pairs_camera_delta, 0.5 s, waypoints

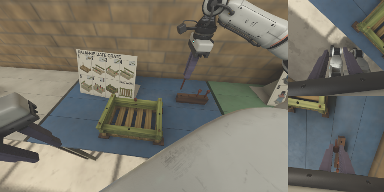R 214 -107 479, 0 66 75, 12 -74 66, 16. L -271 146 263, 0 66 75, 72 -52 46, 42. Base. Camera 1331, 0 -67 -75

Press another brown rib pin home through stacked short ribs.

R: position x=-186 y=+38 z=-41 rotation rx=-0.2 ry=-0.2 rz=+0.1 grip=-16 | L: position x=+0 y=-1 z=+0 | base forward=+0 left=+0 turn_left=+0.0
